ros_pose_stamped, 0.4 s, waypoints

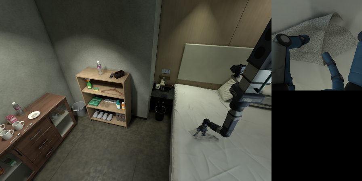R 179 63 56, 0 -1 -100, 85 52 0, 47, tips 0 -32 146, 114 0 130, 0 31 147, -114 0 129. Base. Camera -953 763 1529, 79 14 -60, 17 -99 0
pose: {position: {x: 0.1790, y: 0.0635, z: 0.0561}, orientation: {x: 0.489, y: 0.872, z: -0.003, w: 0.001}}
gripper: {position: 0.0470}
thumb: {thumb_x: 0.0000, thumb_y: -0.0317, thumb_z: 0.1463}
index: {index_x: 0.1137, index_y: -0.0001, index_z: 0.1301}
middle: {middle_x: 0.0001, middle_y: 0.0314, middle_z: 0.1468}
ring: {ring_x: -0.1144, ring_y: 0.0000, ring_z: 0.1293}
base: {forward: 0.0000, left: 0.0000, turn_left: 0.000}

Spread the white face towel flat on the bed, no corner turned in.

pose: {position: {x: 0.1487, y: 0.0756, z: 0.0596}, orientation: {x: 0.633, y: 0.774, z: -0.001, w: 0.000}}
gripper: {position: 0.0452}
thumb: {thumb_x: 0.0000, thumb_y: -0.0307, thumb_z: 0.1463}
index: {index_x: 0.1148, index_y: -0.0001, index_z: 0.1290}
middle: {middle_x: 0.0002, middle_y: 0.0310, middle_z: 0.1468}
ring: {ring_x: -0.1142, ring_y: 0.0000, ring_z: 0.1297}
